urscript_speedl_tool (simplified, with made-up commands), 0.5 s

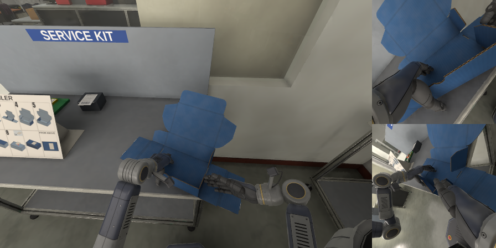R 95 529 168, -86 21 -46, -35 41 84, 30, tips 55 103 75, 26 143 97, 1 153 103, -18 145 98, -40 123 85. L -94 609 311, -1 100 2, -42 1 -91, 96, tips 15 8 123, 21 -106 124, 3 -105 125, -12 -106 122, -28 -104 103. Base. Camera 1476, 0 70 71, 100 0 0

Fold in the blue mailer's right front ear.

right: speedl(in_tool([0.024, 0.030, 0.062, 0.22, -0.11, -0.05]), a=5)
right: rq_move(178)
right: set_thumb([0.000, 0.000, 0.000])
right: set_index([0.000, 0.000, 0.000])
right: set_middle([0.001, 0.002, -0.005])
right: set_ring([0.000, 0.000, 0.000])
right: set_little([0.000, 0.000, 0.000])
left: speedl(in_tool([-0.001, 0.000, 0.000, 0.00, 0.00, 0.00]), a=5)
left: rq_move(33)
left: set_thumb([0.002, 0.000, 0.000])
left: set_index([0.000, 0.000, 0.000])
left: set_middle([0.002, 0.000, -0.001])
left: set_ring([0.000, 0.000, 0.000])
left: set_little([0.000, 0.000, 0.000])
set_base([0.000, 0.000, 0.000])
